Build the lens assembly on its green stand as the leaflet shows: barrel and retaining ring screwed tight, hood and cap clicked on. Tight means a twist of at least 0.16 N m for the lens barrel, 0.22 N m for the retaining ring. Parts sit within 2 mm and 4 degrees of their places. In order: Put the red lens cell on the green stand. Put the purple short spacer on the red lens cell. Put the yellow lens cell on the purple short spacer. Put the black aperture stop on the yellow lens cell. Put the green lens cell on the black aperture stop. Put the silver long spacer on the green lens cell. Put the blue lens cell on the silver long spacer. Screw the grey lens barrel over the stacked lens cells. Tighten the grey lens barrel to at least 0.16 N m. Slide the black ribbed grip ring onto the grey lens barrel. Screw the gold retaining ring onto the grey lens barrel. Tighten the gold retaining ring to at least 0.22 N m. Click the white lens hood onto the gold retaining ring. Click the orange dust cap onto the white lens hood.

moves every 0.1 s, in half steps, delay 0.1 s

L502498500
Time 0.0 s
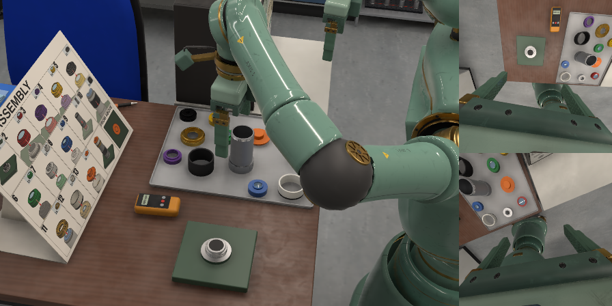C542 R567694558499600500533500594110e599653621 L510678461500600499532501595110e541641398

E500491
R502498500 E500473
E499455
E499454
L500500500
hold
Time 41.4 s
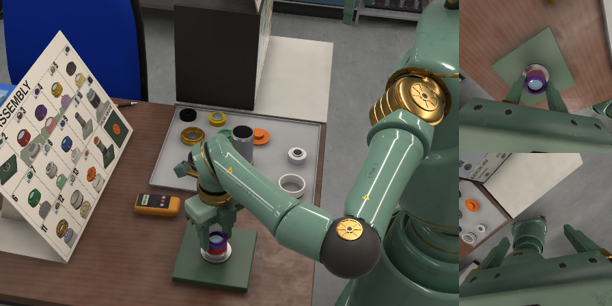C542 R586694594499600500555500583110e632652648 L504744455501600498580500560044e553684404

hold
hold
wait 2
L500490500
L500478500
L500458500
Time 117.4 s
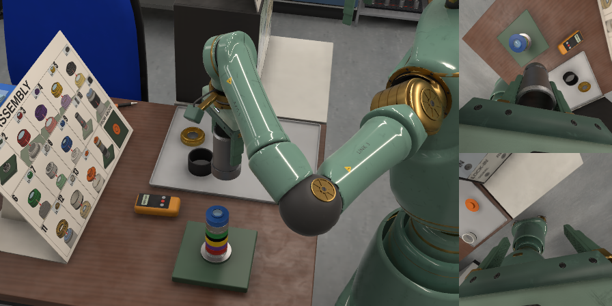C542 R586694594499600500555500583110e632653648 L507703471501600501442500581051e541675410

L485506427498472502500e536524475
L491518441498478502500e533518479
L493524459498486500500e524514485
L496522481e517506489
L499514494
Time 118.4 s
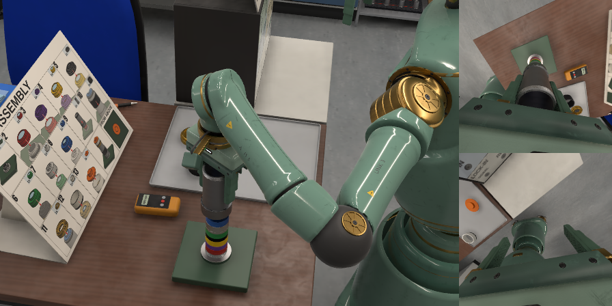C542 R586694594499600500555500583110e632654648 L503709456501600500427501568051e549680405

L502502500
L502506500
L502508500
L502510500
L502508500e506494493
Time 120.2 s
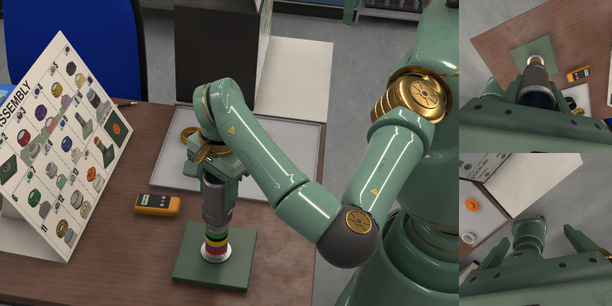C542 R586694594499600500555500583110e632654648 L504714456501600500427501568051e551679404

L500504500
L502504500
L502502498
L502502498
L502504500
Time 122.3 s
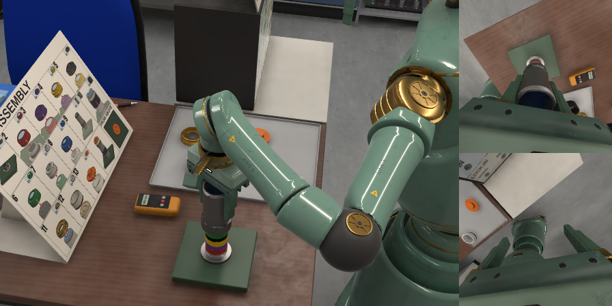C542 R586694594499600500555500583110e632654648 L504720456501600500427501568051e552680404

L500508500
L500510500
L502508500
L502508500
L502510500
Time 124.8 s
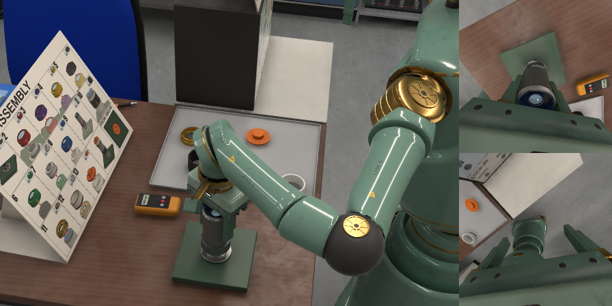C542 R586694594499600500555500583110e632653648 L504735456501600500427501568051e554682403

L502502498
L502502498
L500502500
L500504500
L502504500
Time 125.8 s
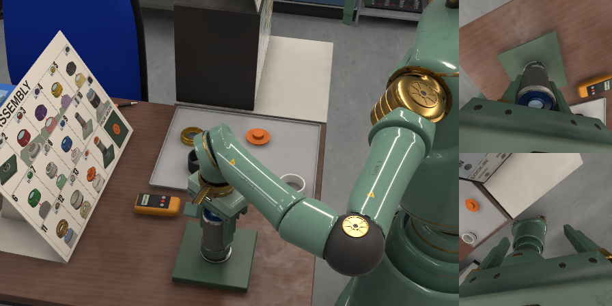C542 R586694594499600500555500583110e632653648 L504738456501600500427501568051e554682403

L500502500
L500502498
L500502498
L500498500
hold
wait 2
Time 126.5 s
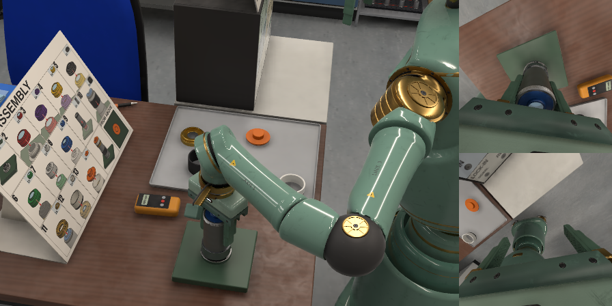C542 R586694594499600500555500583110e632653648 L504738456501600500427501568051e554682403

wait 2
L500498500500502500508
L500498498500510500500
L500500498500520500500
L500500498500530500500
L500502498500536500500
L500502498500538500500
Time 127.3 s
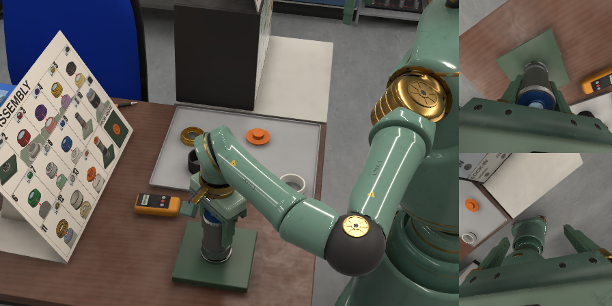C542 R586694594499600500555500583110e632653648 L504738456501600500443501582051e554682403

L500500498500540500500
L500500498500540500500
L500500498500538500500
L502500498500538500500
L502500498500540500500
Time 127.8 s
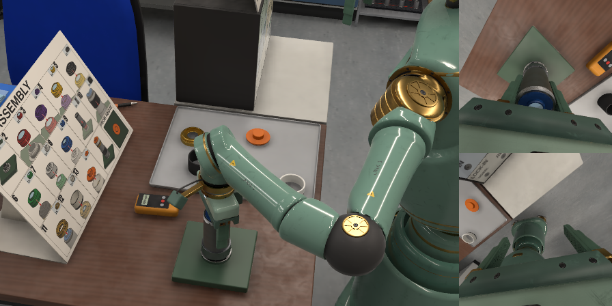C542 R586694594499600500555500583110e632653648 L504738455501600499477501597051e554681403

L502500498500540500500
L502500498500538500500
L500500498500538500500
L500500498500538500500
L500500498500538500500
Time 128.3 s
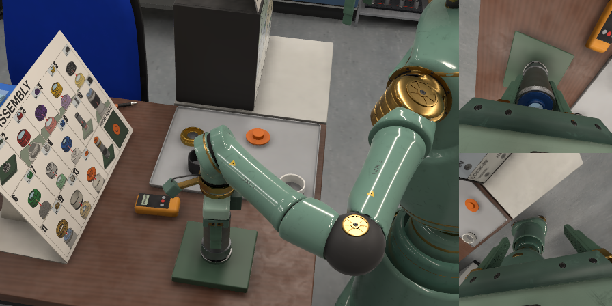C542 R586694594499600500555500583110e632653648 L504738455500600499510501599051e554681403

L500500498500538500500
L500500498500540500500
L500500498500540500500
L500500498500538500500
L500500498500538500500
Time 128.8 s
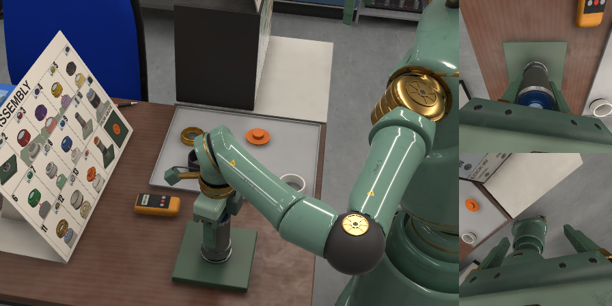C542 R586694594499600500555500583110e632653648 L504738455500600499545501589051e554681403

L500500498500538500500
L501500496500538500500
L501500496500538500500
L501500496500540500500
L500500498500540500500
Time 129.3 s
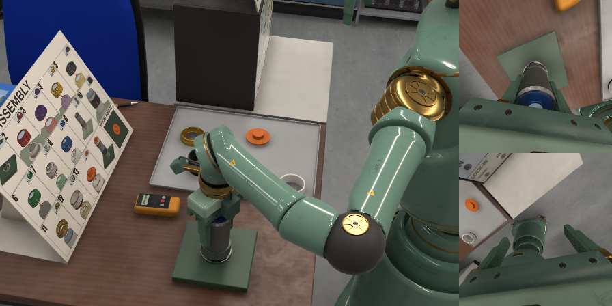C542 R586694594499600500555500583110e632653648 L504738455500600499574501567051e554681403

L500502498500538500500
L500500498500538500500
L501500496500538500500
L501500496500538500500
L501500496500538500500
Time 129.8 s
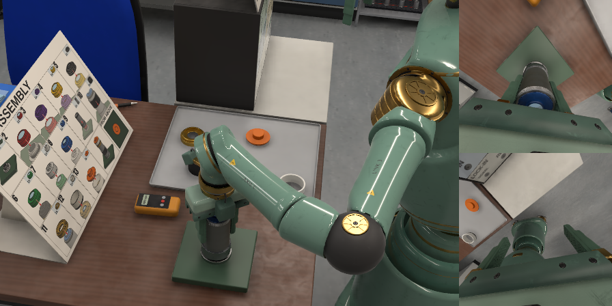C542 R586694594499600500555500583110e632653648 L504738455500600499594501535051e554681403

L501500496500538500500
L498500498500538500500
L498500498500538500500
L498500498500540500500
L499500496500538500500
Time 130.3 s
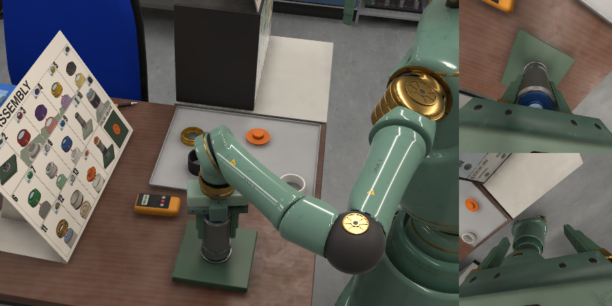C542 R586694594499600500555500583110e632653648 L504738455499600500600501495051e554681403

L499500496500538500500
L498500498500538500500
L498500498500538500500
L498500498500538500500
L498500498500540500500
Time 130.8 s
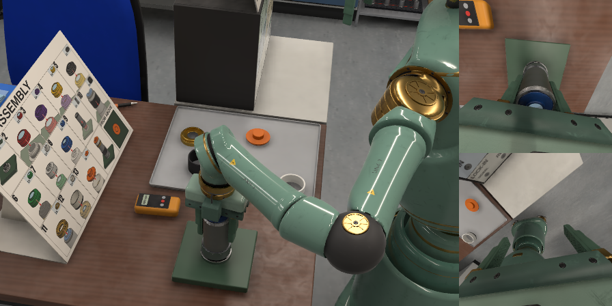C542 R586694594499600500555500583110e632653648 L503738455499600500593501463051e554680403

L498502498500540500500
L498500498500538500500
L498500498500538500500
L498500498500538500500
L498500498500538500500
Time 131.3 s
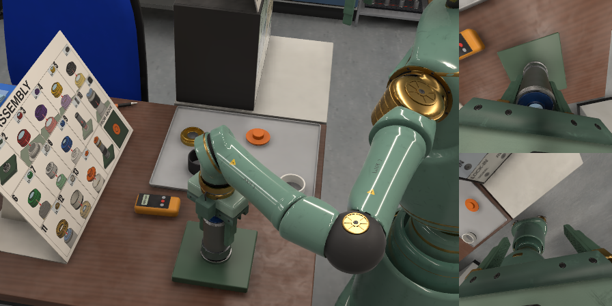C542 R586694594499600500555500583110e632653648 L503738455499600500573501432051e554680403

L498500498500538500500
L498500498500538500500
L498502498500538500500
L498500498500538500500
L498500498500538500500
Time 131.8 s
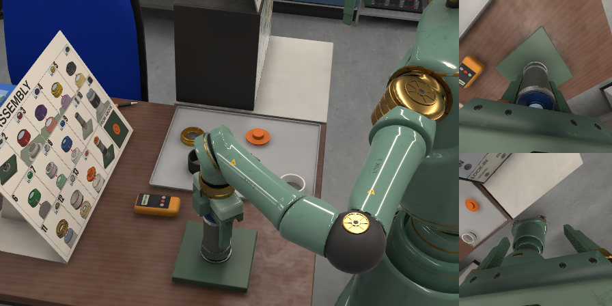C542 R586694594499600500555500583110e632653648 L503739455499600500544501410051e554680403

L498500498500538500500
L498500498500538500500
L498500500500540500500
L498500500500540500500
L498500500500538500500
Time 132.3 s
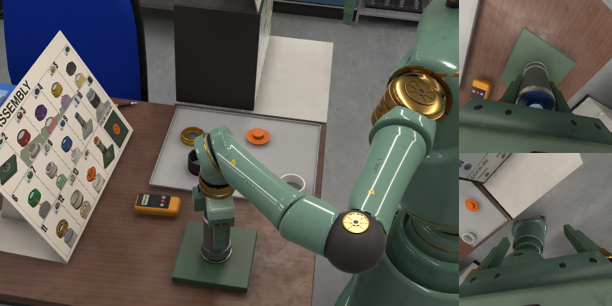C542 R586694594499600500555500583110e632653648 L503739455500600501508501400051e554680403

L498500500500538500500
L498500498500538500500
L498500500500538500500
L498500500500538500500
L498500500500538500500
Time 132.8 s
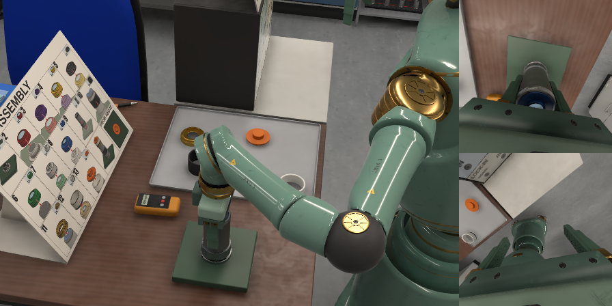C542 R586694594499600500555500583110e632653648 L503739455500600501468501405051e554680403

L498500500500538500500
L498500500500538500500
L498500500500540500500
L498500500500540500500
L498500500500538500500
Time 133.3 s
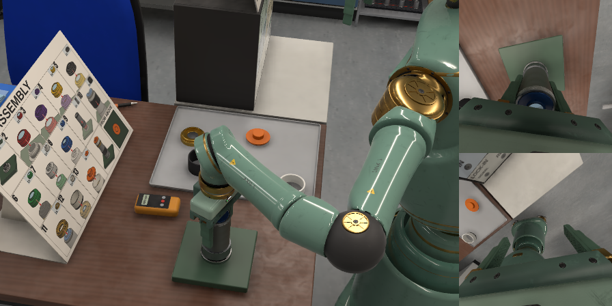C542 R586694594499600500555500583110e632653648 L503739455500600501439501421051e554680403

L498500500500538500500
L500500500500538500500
L500500500500538500500
L500500500500540500500
L500500500500540500500
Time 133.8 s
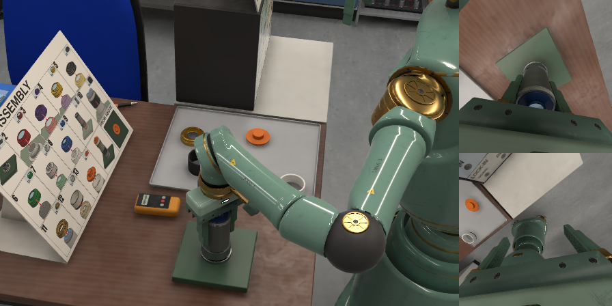C542 R586694594499600500555500583110e632653648 L503739456500600501414501448051e554680403

L500500500500538500500
L500500500500532500500
L500498500500518500500
hold
hold
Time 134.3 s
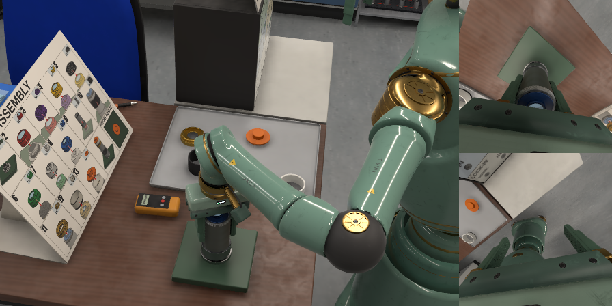C542 R586694594499600500555500583110e632653648 L503739456501600501404501473051e554680403

L500500500500500500515
L500500500500500500511
hold
hold
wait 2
L500500500500496500500
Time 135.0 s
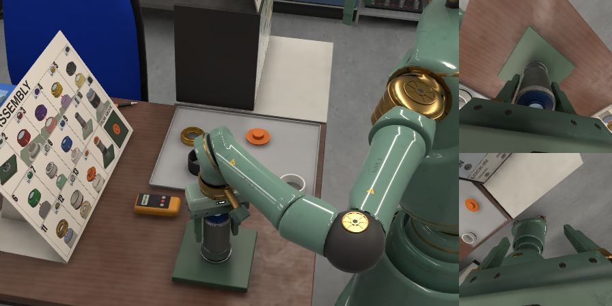C542 R586694594499600500555500583110e632653648 L503739456501600501404501473062e554680403

L500500498500482500500
L502498498500460500500
L502498498500428500500
L502498500500402500500e500498498
L500500500500394500500
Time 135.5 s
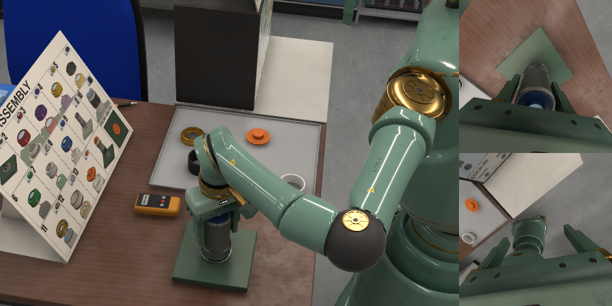C542 R586694594499600500555500583110e632653648 L503739455500600501430501429062e554679403

L500500500500392500500
L500498500500392500500e498498498
L502498500500392500500
L502498500500392500500
L502500500500392500500
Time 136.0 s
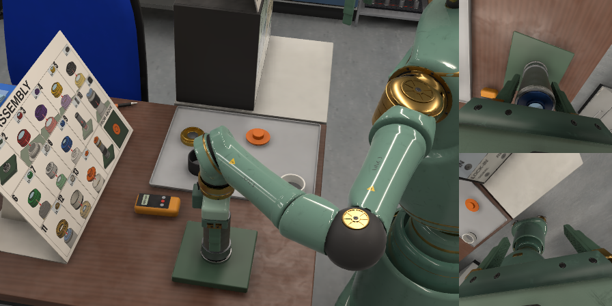C542 R586694594499600500555500583110e632653648 L503739455500600501514501401062e554677403

L500500500500392500500e500500498
L500500498500392500500
L500498498500392500500
L502498500500394500500
L500498502500394500500e498500500
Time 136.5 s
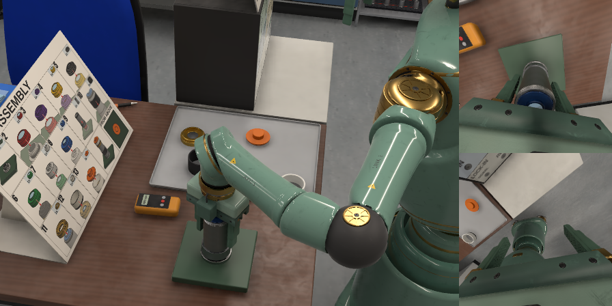C542 R586694594499600500555500583110e632653648 L504739454499600500595501470062e554676403

L500498500500392498500
L500500500500392498500
L502500500500392500500
L502500500500392500500e500498500
L502500498500392500500
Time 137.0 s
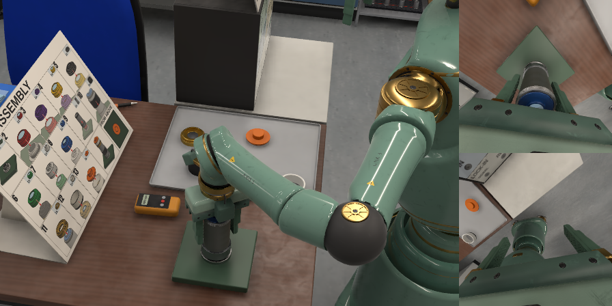C542 R586694594499600500555500583110e632653648 L504739455500600499575501567062e553675403

L500500498500394500500
L500498500500392500500e500500498
L500498502500392500500
L500498500500392500500
L502500500500392500500
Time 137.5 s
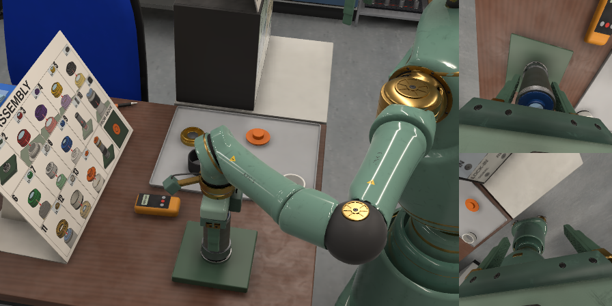C542 R586694594499600500555500583110e632653648 L504739455500600499493501600062e553674403

L502500500502396500500
L500500500502408500500e502500498
L500498498500422500500
L500498500500442500500
L502500500500462500500
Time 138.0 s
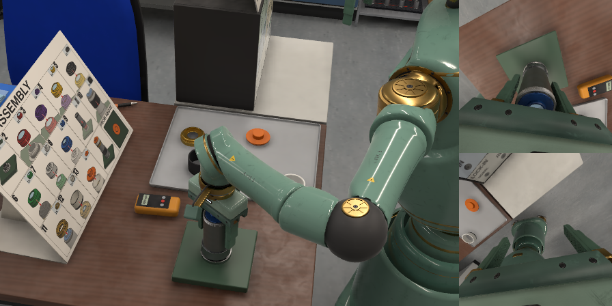C542 R586694594499600500555500583110e632653648 L504739456501600500417501556062e553673403

L502500500500482500500
hold
L500498500
L500498500500500500500
hold
hold
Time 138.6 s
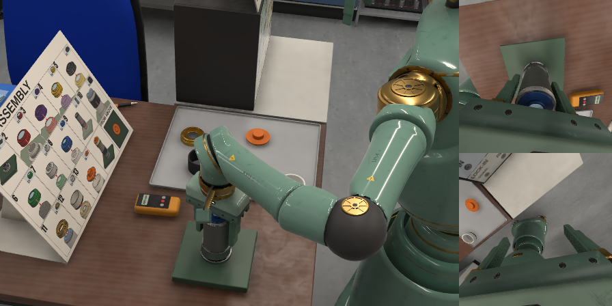C542 R586694594499600500555500583110e632653648 L504739456501600500413501549062e553673403

L500500500500500500496
hold
L500500500500500500496
hold
L502498498500500500496
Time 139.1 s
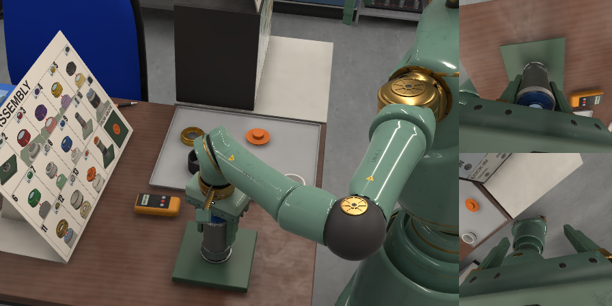C542 R586694594499600500555500583110e632653648 L503739456501600500413501549054e553673403

hold
L500498500500500500496
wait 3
L500498500500504500500
L500500500500512500500
L500502500500520500500
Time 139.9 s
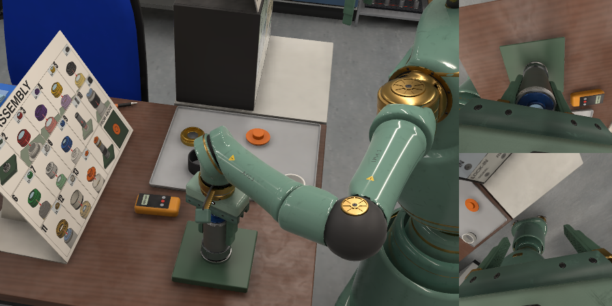C542 R586694594499600500555500583110e632653648 L504739456501600500416501554051e553673403

L500506500500528500500
L500506500500536500500
L500506500500540500500
L500506500500540500500
L500506500500538500500
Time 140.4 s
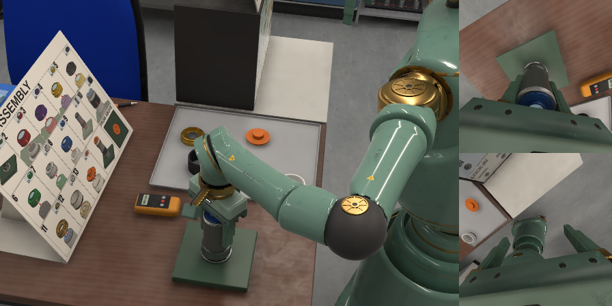C542 R586694594499600500555500583110e632653648 L504739456501600500436501577051e553673403

L500504500500538500500
L500504500500540500500
L500504500500540500500
L500504500500538500500
L500506500500538500500
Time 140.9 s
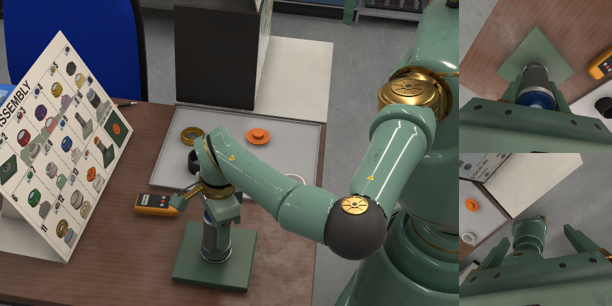C542 R586694594499600500555500583110e632653648 L504739455501600499471501596051e553673403

L500504500500540500500
L500504500500540500500
L500506500500540500500
L500506500500540500500
L500504500500540500500
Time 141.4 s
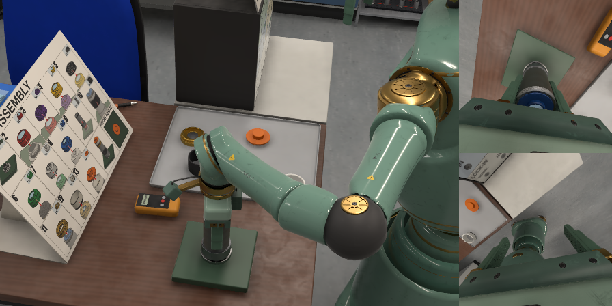C542 R586694594499600500555500583110e632653648 L504739455500600499508501600051e553672404

L500504500500538500500
L500506500500538500500
L500506500500540500500
L500504500500540500500
L500504500500540500500
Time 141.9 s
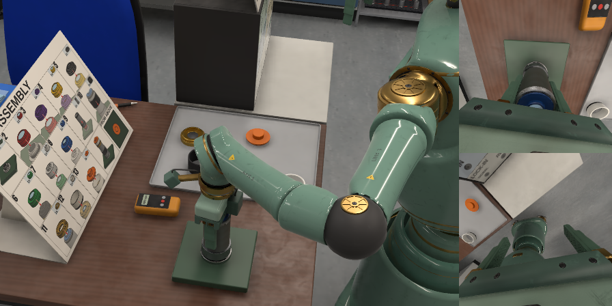C542 R586694594499600500555500583110e632653648 L504739455500600499540501592051e553672404

L500506500500540500500
L500506500500538500500
L500504500500538500500
L500504500500540500500
L500506500500540500500
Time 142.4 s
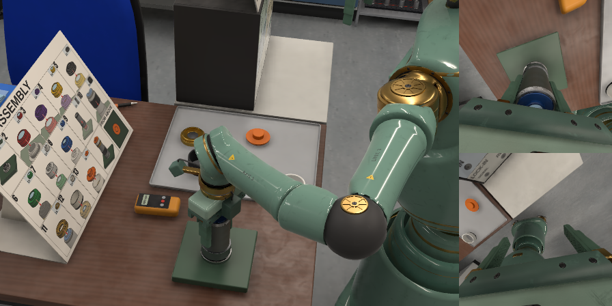C542 R586694594499600500555500583110e632653648 L504739455500600499573501568051e553672404

L500504498500540500500
L500504498500540500500
L500506500500540500500
L500506500500538500500
L500504500500538500500
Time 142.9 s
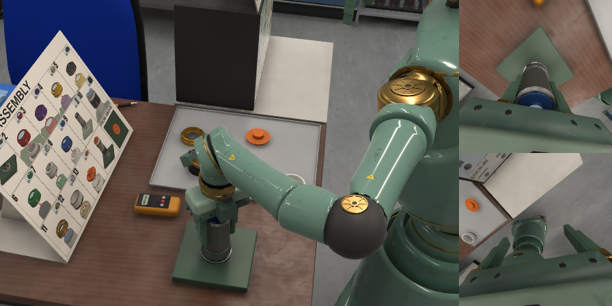C542 R586694594499600500555500583110e632653648 L504739455500600499591501541051e553672404

L500504498500540500500
L500504498500540500500
L500506498500540500500
L500506500500540500500
L500504500500540500500
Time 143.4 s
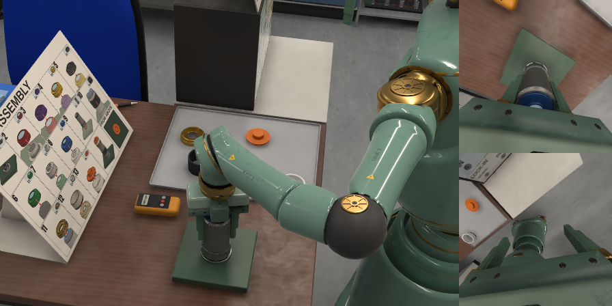C542 R586694594499600500555500583110e632653648 L504739455499600500600501505051e553672404

L500504498500538500500
L500506498500538500500
L500504498500540500500
L500504498500540500500
L500506500500540500500
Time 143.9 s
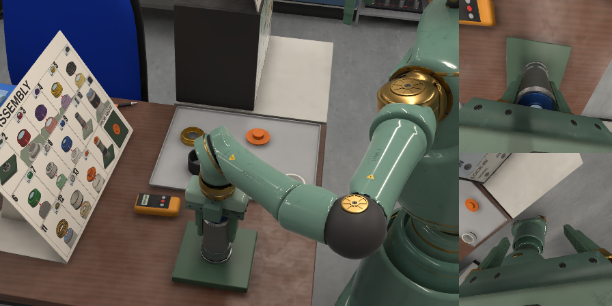C542 R586694594499600500555500583110e632653648 L503739455499600500594501465051e553672403

L500506500500540500500
L500504498500538500500
L500504498500538500500
L500506498500540500500
L500506500500540500500
